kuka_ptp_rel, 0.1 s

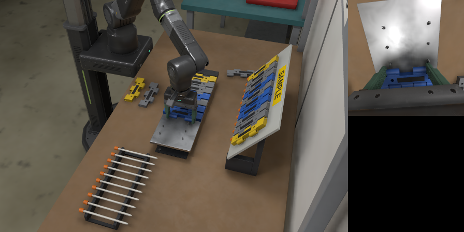R joints 41 53 62 0 65 50, 484 -458 75, 0 0 -100, -100 2 0, 88. Torso joints 480. Base. Camera 740 -1357 1009, -21 68 -70, 96 29 -1

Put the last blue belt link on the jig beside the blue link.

GRIP(103.5)
